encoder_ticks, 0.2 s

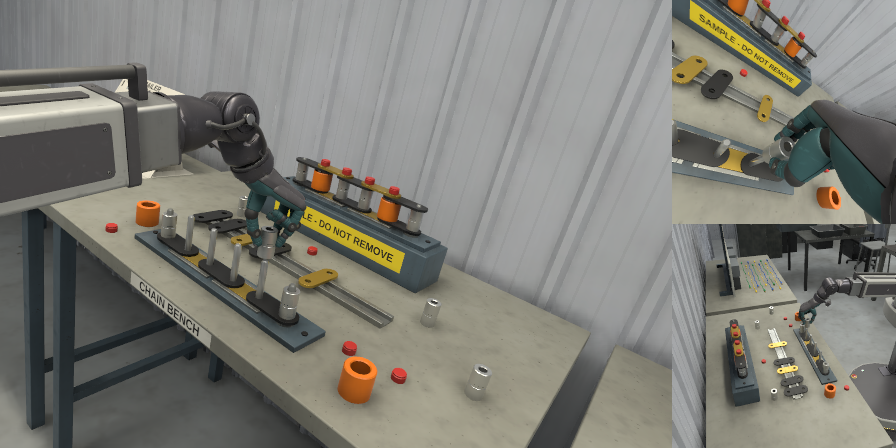R joints -6 98 39 -11 -63 18, 672 49 989, 0 0 -100, 98 -18 0, 21, tips 15 27 122, 24 63 123, 6 62 123, -8 28 65, -17 31 56. Torso joints 617. Base. Camera 170 -496 1311, 73 59 -35, 68 -71 21
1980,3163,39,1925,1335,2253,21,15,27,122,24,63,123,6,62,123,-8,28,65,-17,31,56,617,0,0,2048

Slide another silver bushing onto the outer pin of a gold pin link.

1981,3153,38,1924,1345,2254,6,17,48,115,22,53,121,6,52,119,-8,28,64,-16,31,57,617,0,0,2048
